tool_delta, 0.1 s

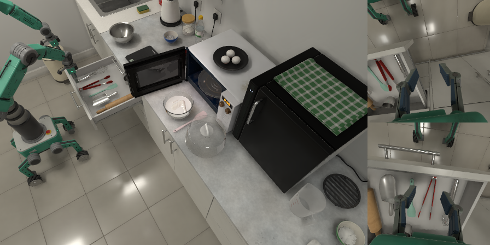R -810 1371 1276, 0 100 -1, -46 1 89, 56. L -973 1325 1521, 9 99 5, -54 1 84, 48. Base. Camera 1531, 0 84 54, 100 0 0

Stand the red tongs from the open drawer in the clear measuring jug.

R483521516499499501500 L500500500500500500500 B500500500
